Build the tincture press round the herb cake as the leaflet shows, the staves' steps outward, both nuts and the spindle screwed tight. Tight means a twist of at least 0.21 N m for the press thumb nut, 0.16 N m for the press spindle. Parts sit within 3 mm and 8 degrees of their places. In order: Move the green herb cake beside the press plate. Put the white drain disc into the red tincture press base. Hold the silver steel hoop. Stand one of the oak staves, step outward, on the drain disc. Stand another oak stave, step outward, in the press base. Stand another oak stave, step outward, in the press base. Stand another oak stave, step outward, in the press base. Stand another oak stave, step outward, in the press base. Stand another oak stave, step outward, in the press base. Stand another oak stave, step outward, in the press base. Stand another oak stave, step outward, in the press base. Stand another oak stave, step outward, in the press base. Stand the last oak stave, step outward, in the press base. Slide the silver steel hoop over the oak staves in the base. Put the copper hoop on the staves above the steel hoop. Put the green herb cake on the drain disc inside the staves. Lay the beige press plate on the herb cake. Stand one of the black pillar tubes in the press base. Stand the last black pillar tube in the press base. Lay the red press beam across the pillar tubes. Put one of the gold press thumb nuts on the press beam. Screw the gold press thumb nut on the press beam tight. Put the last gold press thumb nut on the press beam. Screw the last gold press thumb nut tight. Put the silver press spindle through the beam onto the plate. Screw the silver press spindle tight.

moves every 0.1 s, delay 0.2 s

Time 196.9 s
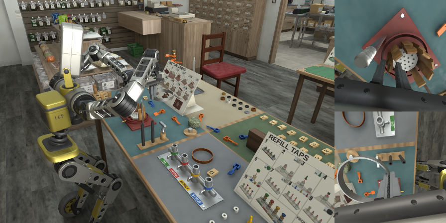C528 R482631527500600500421500439003e456609468 L440682600500600500592500460023e384602638

hold
L500493500
L499484500
L498471500e491486497
L495463501500501500500
L486468509500505500500
L475480518500508500500
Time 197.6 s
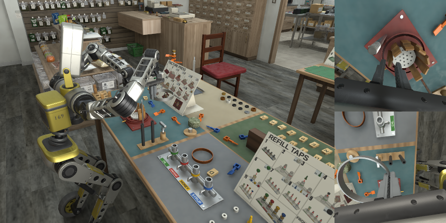C528 R482631527500600500421500439003e456609468 L439675600500600500592500461023e381599638

L465490526500510500500
L460494528500511500500e460497527
L458495528500512501500
L459495527500512501500
L461498529500512501500e457507522
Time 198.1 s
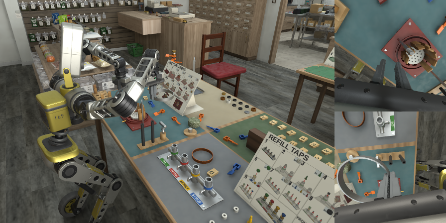C528 R482631527500600500421500439003e456609468 L425665610501600500585499448023e365595648

L463503531500511501500
L466507532500511501500
L468510533500512500500e459518517
L469511534501512500500
L469510534501511500500
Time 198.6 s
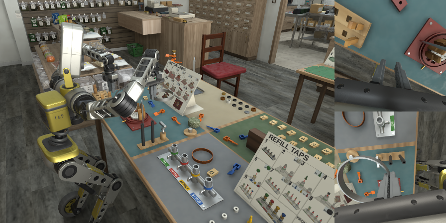C528 R482631527500600500421500439003e456609468 L405665625500600500572499431023e342600660

L468509534500511501500
L468508533500511501500
L473512527500509501500e466521502
L480517519501506501500
L489519510501503500500
